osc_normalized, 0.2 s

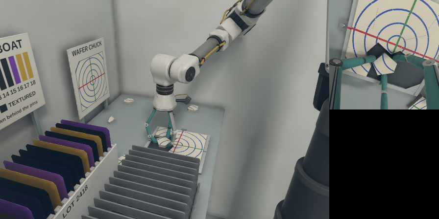R 286 -410 816, 0 0 -100, 64 77 0, 48, tips 0 -29 199, 26 15 199, -27 16 199. Base. Camera 458 304 1337, -21 -86 -47, -97 23 1

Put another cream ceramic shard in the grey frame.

[0.000, 0.003, 0.003, 0.000, 0.000, 0.000, 0.40, 0.000, -0.007, 0.000, 0.013, 0.003, 0.001, -0.019, 0.012, 0.000, 0.000, 0.000, 0.000]
